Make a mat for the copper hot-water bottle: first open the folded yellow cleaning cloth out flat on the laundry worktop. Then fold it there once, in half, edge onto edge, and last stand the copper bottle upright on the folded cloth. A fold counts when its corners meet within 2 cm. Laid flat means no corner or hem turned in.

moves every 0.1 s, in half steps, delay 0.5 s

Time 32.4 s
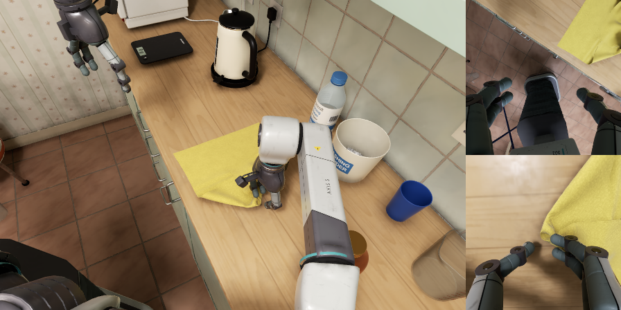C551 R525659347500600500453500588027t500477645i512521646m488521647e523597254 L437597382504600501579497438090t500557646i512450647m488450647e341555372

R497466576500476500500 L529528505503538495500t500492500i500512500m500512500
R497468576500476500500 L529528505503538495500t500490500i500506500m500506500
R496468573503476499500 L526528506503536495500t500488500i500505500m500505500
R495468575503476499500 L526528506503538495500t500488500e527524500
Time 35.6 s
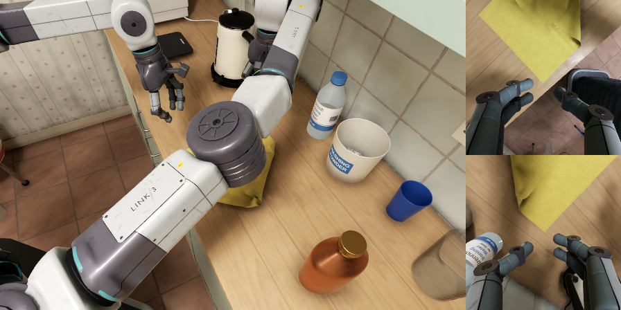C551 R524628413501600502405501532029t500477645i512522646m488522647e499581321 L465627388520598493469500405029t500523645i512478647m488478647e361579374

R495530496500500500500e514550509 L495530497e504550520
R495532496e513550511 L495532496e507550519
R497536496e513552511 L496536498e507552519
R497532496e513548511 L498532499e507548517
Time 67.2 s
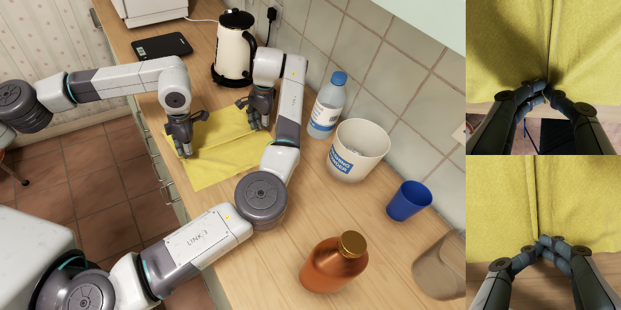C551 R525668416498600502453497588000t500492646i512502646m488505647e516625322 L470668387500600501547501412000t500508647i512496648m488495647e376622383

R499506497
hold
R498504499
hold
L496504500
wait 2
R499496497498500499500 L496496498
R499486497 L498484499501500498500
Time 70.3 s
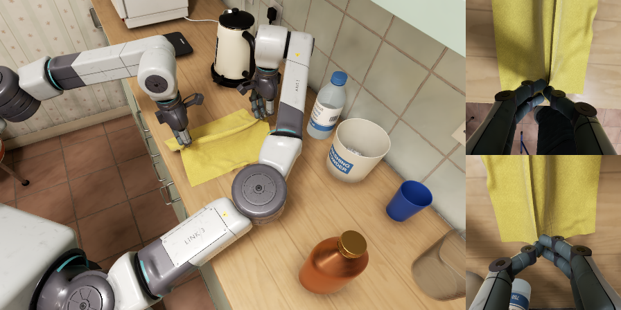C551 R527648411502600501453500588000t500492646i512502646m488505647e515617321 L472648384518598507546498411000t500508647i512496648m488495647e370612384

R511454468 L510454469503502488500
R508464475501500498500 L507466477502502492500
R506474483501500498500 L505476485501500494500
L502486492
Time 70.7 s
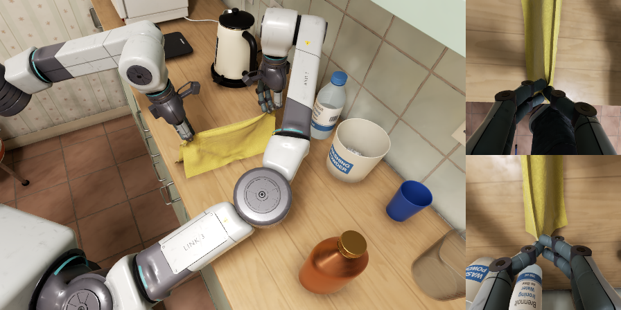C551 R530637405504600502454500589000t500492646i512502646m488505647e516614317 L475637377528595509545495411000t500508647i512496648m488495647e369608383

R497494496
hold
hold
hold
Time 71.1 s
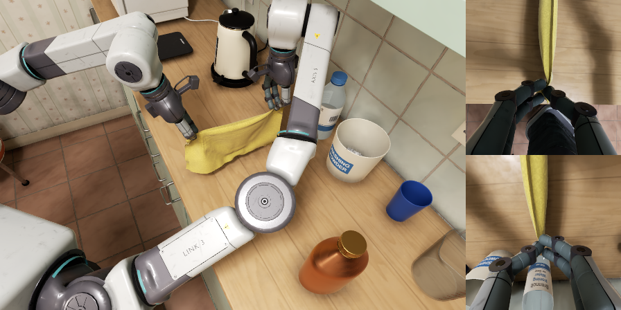C551 R533628399506600503455500589000t500492646i512502646m488505647e516610313 L478628372536593511544493410000t500508647i512496648m488495647e370604380

hold
hold
hold
hold
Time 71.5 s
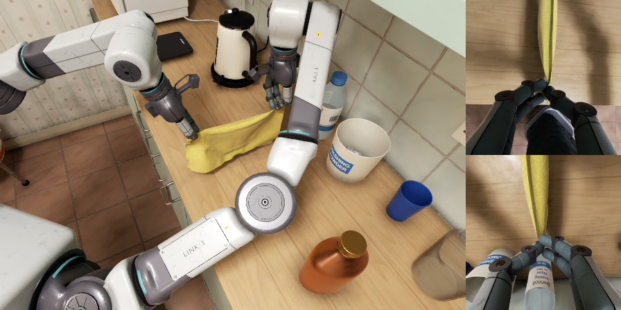C551 R533628399506600503455501589000t500492646i512502646m488505647e516610313 L479628371536593511544493410000t500508647i512496648m488495647e370603380

hold
hold
hold
hold
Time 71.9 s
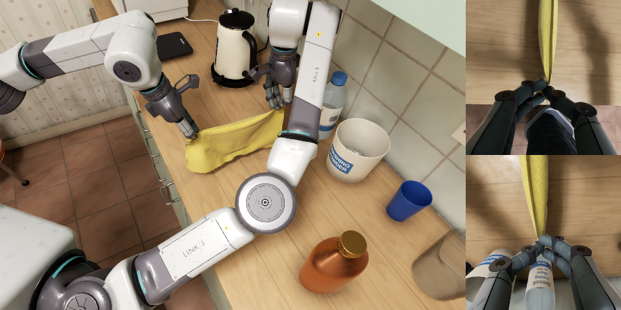C551 R533628398506600503455501589000t500492646i512502646m488505647e516610313 L479628371536593511544493410000t500508647i512496648m488495647e370603380

hold
hold
hold
hold
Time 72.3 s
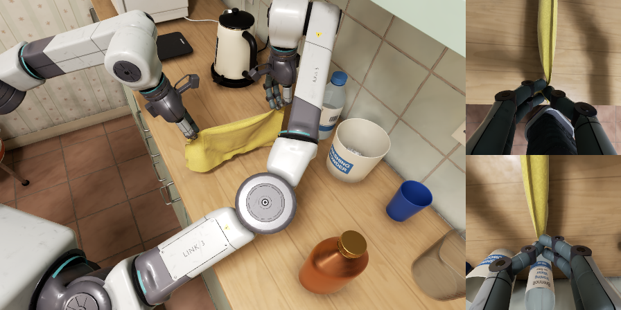C551 R533628398506600503455501589000t500492646i512502646m488505647e516610313 L479628371536593511544493410000t500508647i512496648m488495647e370603380

hold
hold
hold
R504494482503500499500 L504494482498500495500
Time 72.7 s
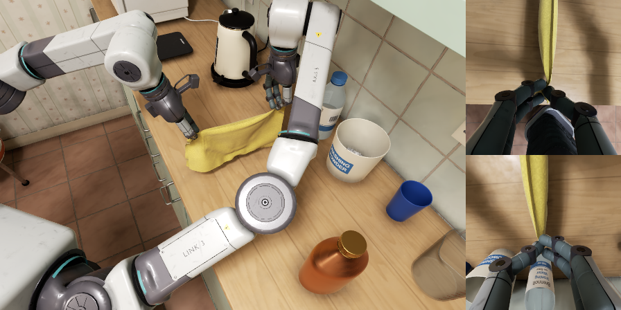C551 R533628398506600503455501589000t500492646i512502646m488505647e516610313 L479628371536593511544493410000t500508647i512496648m488495647e370603380

R511494468504500497500 L510494469498502490500
R510498474 L508498475497502492500
R497506496 L498506495498500499500
R483518527496500503500 L485518526498500508500
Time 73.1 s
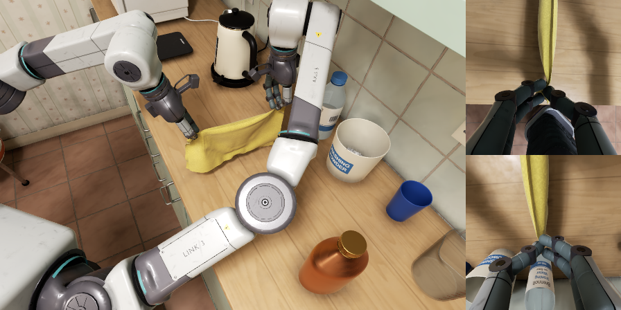C551 R533628398506600503455501589000t500492646i512502646m488505647e516610313 L479628371536593511544493410000t500508647i512496648m488495647e370603380

R473528547494500504500 L475530548498500514500
R470538554 L469538556496500518500
R471544552496500503500 L469542552493500519500
R473544547496500503500 L473544547492500516500
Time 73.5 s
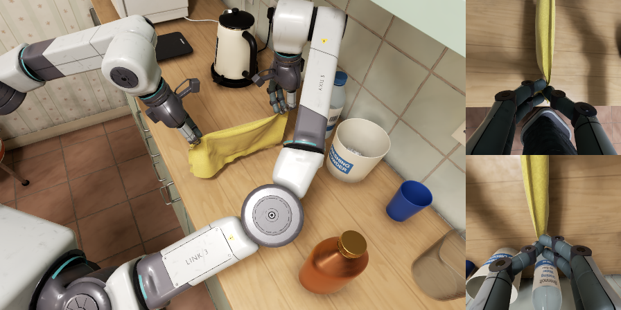C551 R535628394507600504455500589000t500492646i512502646m488505647e519612308 L481628367540591509543490410000t500508647i512496648m488495647e370604380

R474544545495500502500 L475546543493500514500
R474548545493500501500 L474548545491500514500
R474550545492500498500 L474550545491502514500
R474550545492500498500 L474550545489502513500
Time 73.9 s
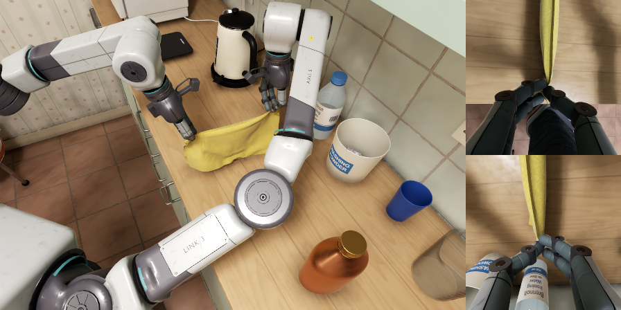C551 R530636405505600500455502589000t500492646i512502646m488505647e515613318 L475636378529596506544493410000t500508647i512496648m488495647e369608383

R473550543492500498500 L473550543490502511500
R473552543490500497500 L474552545487500509500
R475550543489500495500 L475550543486500507500
R477542538490500493500 L477544538487500505500
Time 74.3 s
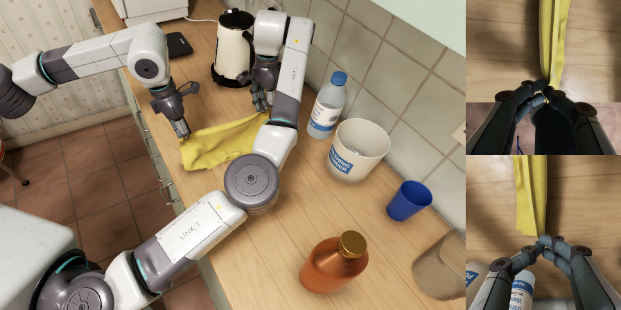C551 R525647415504600495455506589000t500492646i512502646m488505647e510616328 L470647388519598500544491411000t500508647i512496648m488495647e368614387

R481536526492500494500 L482536529489502504500
R486526515495500496500 L487526518492502503500
R490518506497500496500 L491518509495500502500
R494508499 L494510504
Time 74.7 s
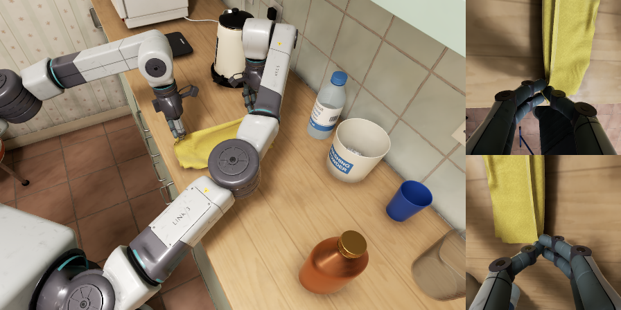C551 R520658425506599488455513588000t500492646i512502646m488505647e500619340 L465658397512599491544486411000t500508647i512496648m488495647e367621390

R495502497
hold
hold
R497478492504500502500 L498476495504500500500
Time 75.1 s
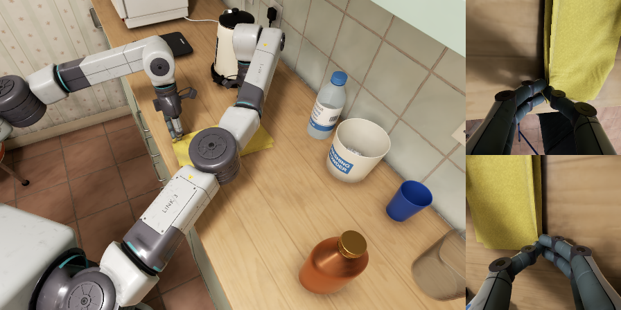C551 R518665430509598483456519588000t500492646i512502646m488505647e492622348 L463664402510598484544481412000t500508647i512496648m488495647e367626391

R499456488509500504500 L500454491509500500500
R501432483513500506500 L500432487512500499500
R503422479514500507500 L501424483512500497500
R504416478515500505500 L504418482509500495500
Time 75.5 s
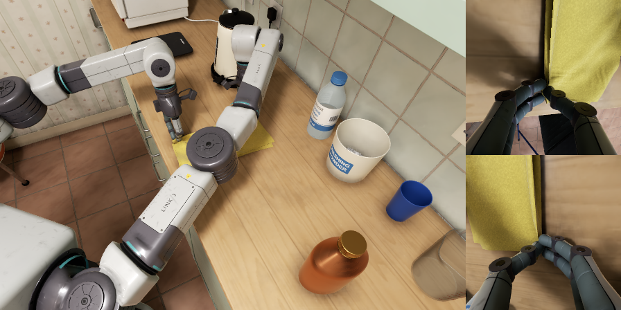C551 R518665430509598483456519588000t500492646i512502646m488505647e492622348 L463665402510598484544481412000t500508647i512496648m488495647e367626391

R504418478516500503500 L505418480505500494500
R506420478514500502500 L505420480503500493500
R506420478512500499500 L504422482502500492500
R503426479508500497500 L503426484502498492500
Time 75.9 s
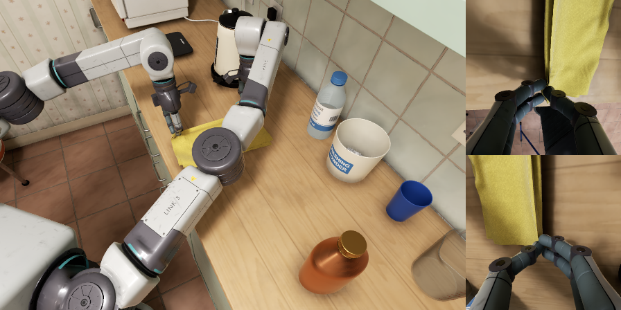C551 R519654428505599491455511589000t500492646i512502646m488505647e496618343 L464654400510599491544487411000t500508647i512496648m488495647e367619389

R501436483505500498500 L502436486502498492500
R499452488504500497500 L501452489501500494500
R499466493 L499466493500500496500
R498482495501500498500 L497482496
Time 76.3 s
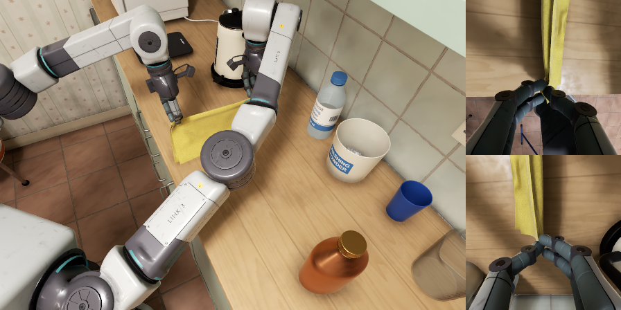C551 R521638424504600501455501589000t500492646i512502646m488505647e500611336 L466638397515599494544488411000t500508647i512496648m488495647e369611385

hold
hold
R495496496
hold
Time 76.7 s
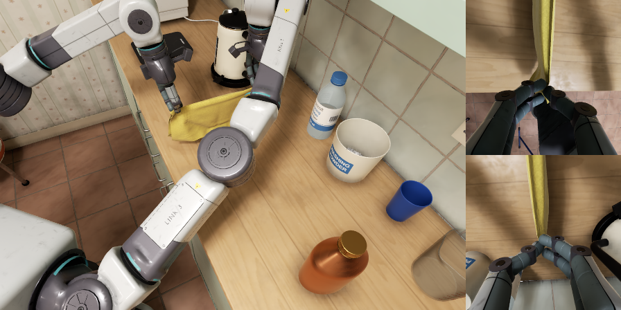C551 R521628422505600504455499589000t500492646i512502646m488505647e499607335 L467628395519598495544487411000t500508647i512496648m488495647e370607382

hold
hold
hold
hold
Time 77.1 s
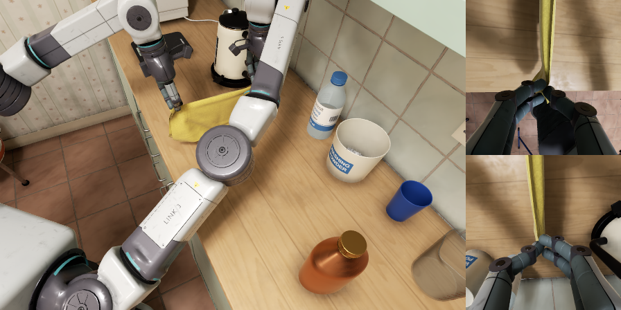C551 R522627422506600504455499589000t500492646i512502646m488505647e499606335 L467627395520598495544486411000t500508647i512496648m488495647e370606381

hold
hold
hold
hold
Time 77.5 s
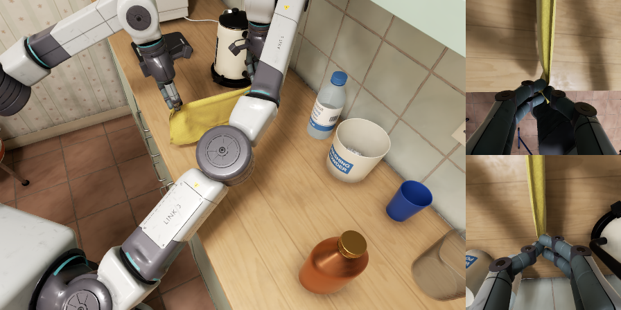C551 R522627422506600504455499589000t500492646i512502646m488505647e499606335 L467627395520598495544486411000t500508647i512496648m488495647e370606381

hold
hold
hold
hold
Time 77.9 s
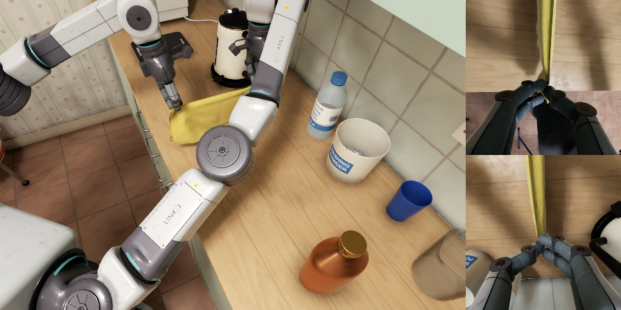C551 R522627422506600504455499589000t500492646i512502646m488505647e499606335 L467627395520598495544486411000t500508647i512496648m488495647e370606382

hold
hold
hold
hold
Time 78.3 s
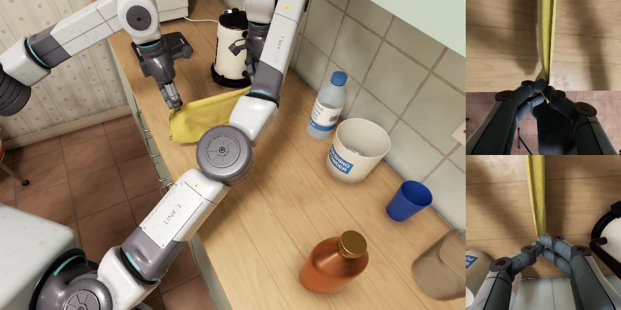C551 R522627422506600504455499589000t500492646i512502646m488505647e499606335 L467627395520598495544486411000t500508647i512496648m488495647e370606382

hold
hold
hold
hold
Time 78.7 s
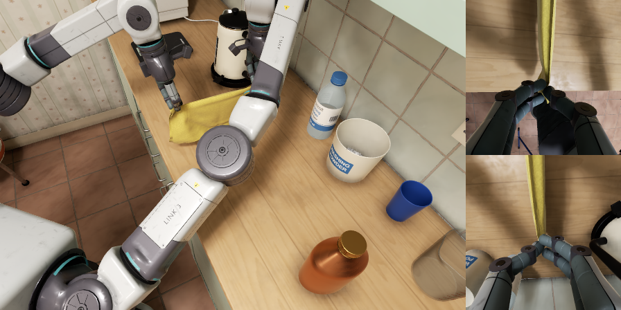C551 R522627422506600504455499589000t500492646i512502646m488505647e499606335 L467627395520598495544486411000t500508647i512496648m488495647e370606382

hold
hold
hold
R498504495 L498504495
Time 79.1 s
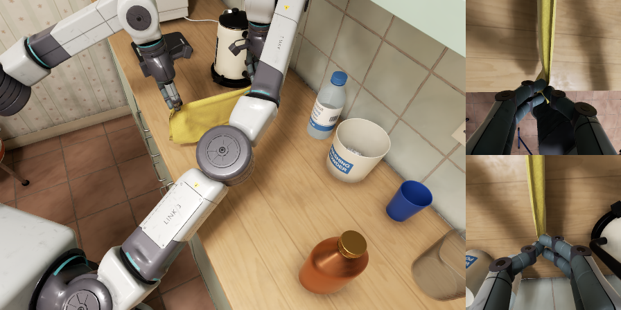C551 R522627422506600504455499589000t500492646i512502646m488505647e499606335 L467627395520598495544486411000t500508647i512496648m488495647e370606382

R499512493 L499512493502500501500
R501518489499500502500 L501518489
R500520487 L502518487503500504500
R503520484499500502500 L502518486
R504516482 L503516484
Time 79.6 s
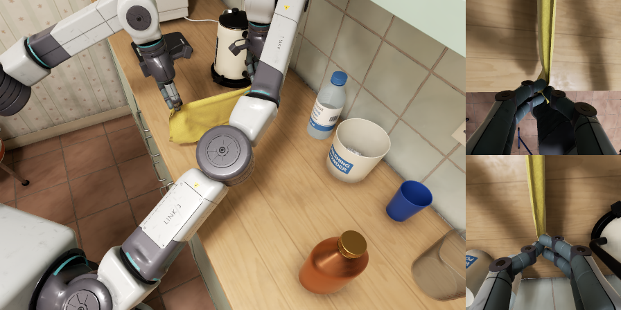C551 R522627422506600504455499589000t500492646i512502646m488505647e499606335 L467627395520598495544486411000t500508647i512496648m488495647e370606382

R504512482e511506492 L503516484502500501500
R502510486498500499500 L502512486
R500504491
L497500496
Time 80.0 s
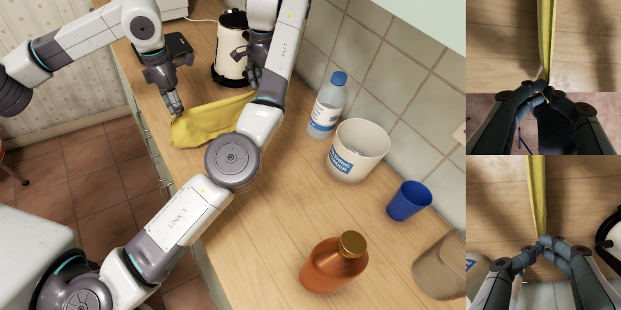C551 R523632420505600504455499589000t500492646i512502646m488505647e504609332 L468631393518598496544489411000t500508647i512496648m488495647e370608382

L496498498
hold
hold
hold
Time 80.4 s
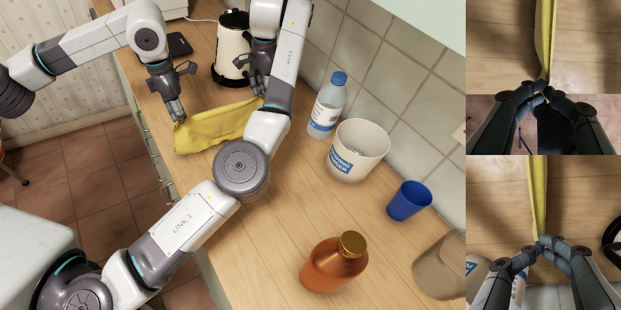C551 R524634418505600503455500589000t500492646i512502646m488505647e506610329 L469634390517599497544490411000t500508647i512496648m488495647e371609382

hold
L497496496
hold
hold
